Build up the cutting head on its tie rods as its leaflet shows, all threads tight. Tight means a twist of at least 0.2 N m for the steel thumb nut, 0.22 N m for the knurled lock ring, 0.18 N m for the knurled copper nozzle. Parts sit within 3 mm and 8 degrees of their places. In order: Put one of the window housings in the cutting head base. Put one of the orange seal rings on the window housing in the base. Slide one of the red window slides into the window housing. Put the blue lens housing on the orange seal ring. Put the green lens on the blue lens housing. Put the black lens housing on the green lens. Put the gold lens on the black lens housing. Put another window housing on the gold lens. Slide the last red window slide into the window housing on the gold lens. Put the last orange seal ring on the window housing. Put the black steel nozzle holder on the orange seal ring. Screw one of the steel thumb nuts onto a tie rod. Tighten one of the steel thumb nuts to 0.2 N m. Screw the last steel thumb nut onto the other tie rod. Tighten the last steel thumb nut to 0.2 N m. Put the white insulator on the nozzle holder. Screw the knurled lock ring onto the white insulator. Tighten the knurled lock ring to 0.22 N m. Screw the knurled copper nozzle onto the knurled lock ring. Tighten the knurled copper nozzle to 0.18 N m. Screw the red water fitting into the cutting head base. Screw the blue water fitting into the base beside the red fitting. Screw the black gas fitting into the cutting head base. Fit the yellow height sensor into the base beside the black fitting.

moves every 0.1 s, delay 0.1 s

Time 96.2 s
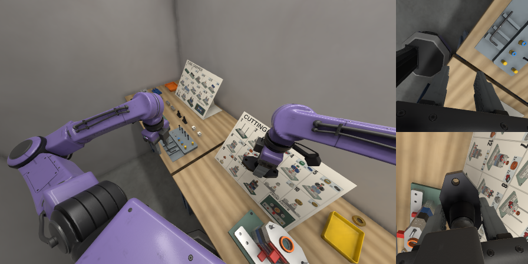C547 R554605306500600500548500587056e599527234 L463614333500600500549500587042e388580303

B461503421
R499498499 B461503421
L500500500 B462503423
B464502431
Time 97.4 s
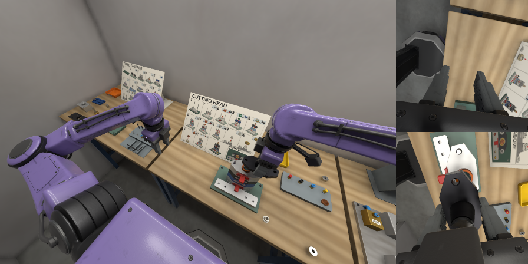C547 R554605306500600500549500587056e600527239 L462614333500600500549500587042e387580302

L500499498
hold
hold
hold
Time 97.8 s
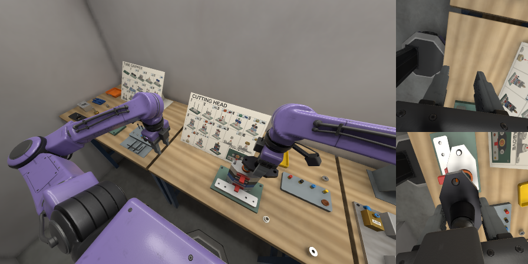C547 R554605306500600500548500587056e600527239 L462614333500600500549500587042e387580302

R500499500
hold
hold
R497500502 B500500500
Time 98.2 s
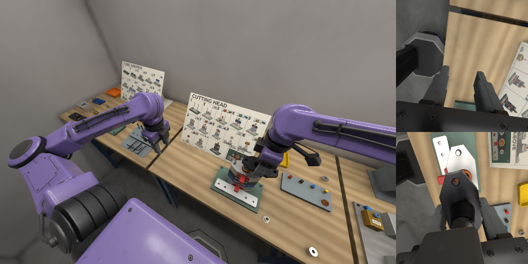C547 R555605306500600500548500587056e600527239 L462614333500600500549500587042e387580302

R492502506
R486507513
R482511517
R484514514
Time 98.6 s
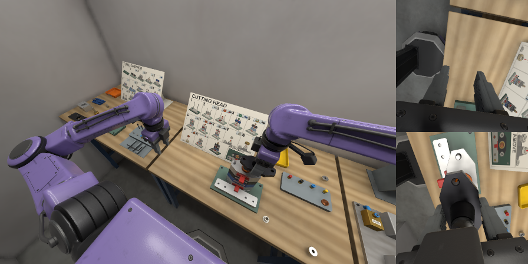C547 R552607308500600500548500587056e597528243 L462614333500600500549500587042e387580302

R490513509
R496508503
hold
hold
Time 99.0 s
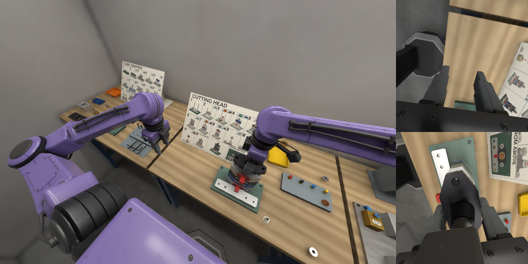C547 R548611311500600500549500587056e595529247 L462614333500600500549500587042e387580302

hold
hold
R500502500
R501505500500499500500
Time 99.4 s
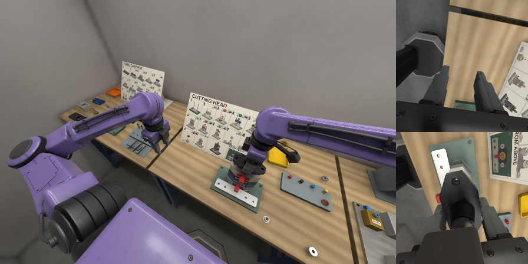C547 R548612311500600500549500587056e595529247 L462614333500600500549500587042e387580302

R501507500
R501507500
R500510500
R499514500e503508505
